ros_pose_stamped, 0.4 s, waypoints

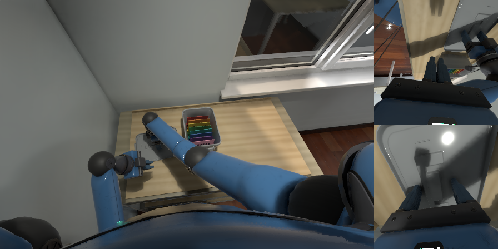R 531 106 30, 0 0 -100, -99 -11 0, 76. L 333 122 201, 21 -46 -86, 98 7 19, 9. Base. Camera 100 -9 855, 54 -7 -84, -13 -99 0
right_pose: {position: {x: 0.5312, y: 0.1064, z: 0.0298}, orientation: {x: -0.745, y: 0.667, z: 0.001, w: 0.000}}
right_gripper: {position: 0.0756}
left_pose: {position: {x: 0.3330, y: 0.1221, z: 0.2010}, orientation: {x: 0.673, y: 0.691, z: -0.098, w: 0.243}}
left_gripper: {position: 0.0087}
base: {forward: 0.0000, left: 0.0000, turn_left: 0.000}

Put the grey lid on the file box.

right_pose: {position: {x: 0.5314, y: 0.1065, z: 0.0292}, orientation: {x: -0.745, y: 0.667, z: 0.001, w: 0.001}}
right_gripper: {position: 0.0438}
left_pose: {position: {x: 0.3329, y: 0.1219, z: 0.2010}, orientation: {x: 0.673, y: 0.691, z: -0.098, w: 0.243}}
left_gripper: {position: 0.0094}
base: {forward: 0.0000, left: 0.0002, turn_left: 0.000}
